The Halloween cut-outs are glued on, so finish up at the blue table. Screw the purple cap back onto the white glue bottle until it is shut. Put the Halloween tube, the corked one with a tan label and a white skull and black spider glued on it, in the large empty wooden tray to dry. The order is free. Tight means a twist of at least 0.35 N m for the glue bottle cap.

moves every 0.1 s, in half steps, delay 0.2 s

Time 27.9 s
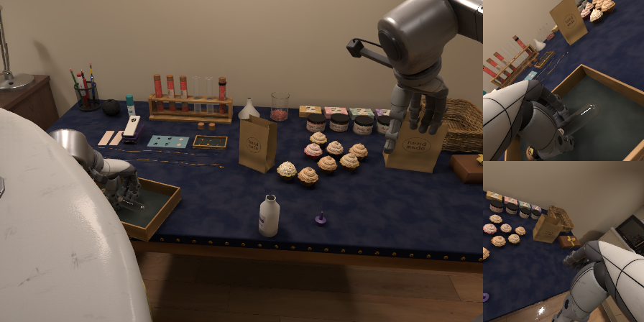C534 R580585394499600500575501566104t509490633i525612635m507613635r489613631e588534293 L430658429500600500449500414022t515473634i525434636m506434636r489433631e341599363

Lt499508500i500488500m500488500r500490500
Lt499509500i500488500m500487500r500489500
Lt499507500i499491500m500491500r500490500
Lt499503500
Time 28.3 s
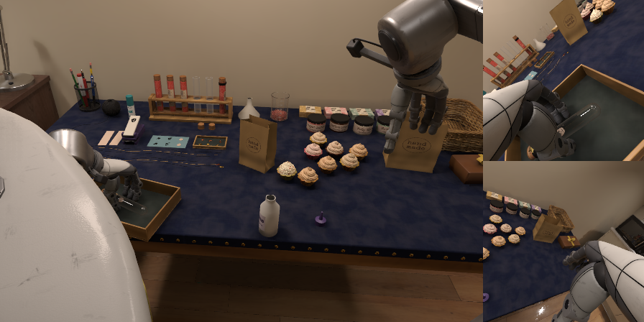C534 R580585394499600500575501566104t509490633i525612635m507613635r489613631e588534293 L430658429500600500449500414039t514479634i525423636m506423636r489424632e341599363

Lt500500499
Lt500498500i500499500
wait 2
R498506494504500504500 L500486498
R495514488508500506500 L502472498
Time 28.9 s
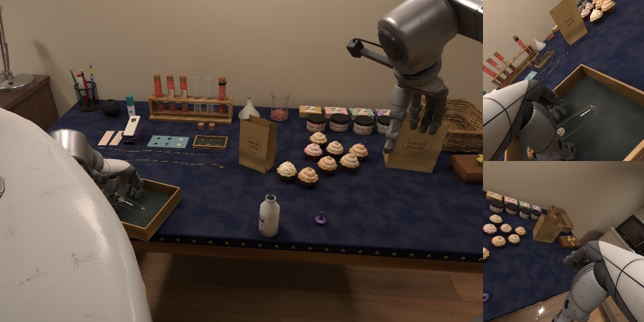C534 R580585394499600500575501566104t509490633i525612635m507613635r489613631e588534293 L430658429500600500449500414050t513482634i525416636m506417636r488416632e341599363

R495520484511500509500 L506462498
R495522484513500511500 L512456499
R495526480515502513500 L522452501
R493528478517502515500 L534450506
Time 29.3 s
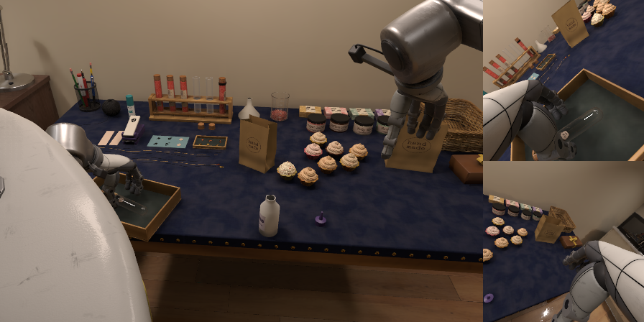C534 R579587393496600504575501566104t509490633i525612635m507613635r489613631e591537290 L431654429500600500449500414049t513482634i525416636m506417636r488416632e341596364

R492532475519500517500 L545454511
R490536475521500519500 L557462516
R490540473521500519500 L569468514e545494581
R488544471523500521500 L577470513
